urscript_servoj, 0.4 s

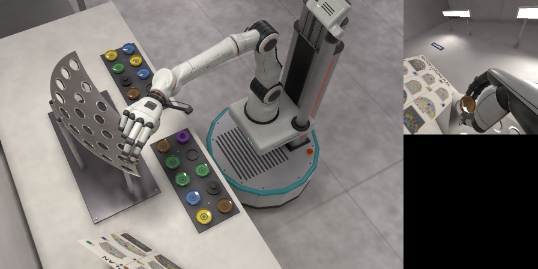R joints -4 6 89 95 43 -129, 764 226 1109, 73 45 -52, 31 46 83, 46, tips 21 33 176, 34 100 178, 8 99 177, -14 61 80, -31 59 72. Torso joints 203. Base. Camera 887 903 2254, -26 -47 -84, -88 48 0
servoj([-0.0686, 0.1072, 1.5610, 1.6572, 0.7513, -2.2510])
rq_move(169)
set_thumb([0.021, 0.033, 0.176])
set_index([0.034, 0.100, 0.178])
set_middle([0.008, 0.099, 0.177])
set_ring([-0.014, 0.061, 0.080])
set_little([-0.031, 0.059, 0.072])
set_torso([0.203])
set_base([0.000, 0.000, 0.0000])

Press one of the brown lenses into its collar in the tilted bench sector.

servoj([-0.0843, 0.1449, 1.5403, 1.6901, 0.7396, -2.2826])
rq_move(197)
set_thumb([0.025, 0.069, 0.165])
set_index([0.032, 0.082, 0.173])
set_middle([0.008, 0.083, 0.171])
set_ring([-0.014, 0.062, 0.079])
set_little([-0.030, 0.058, 0.073])
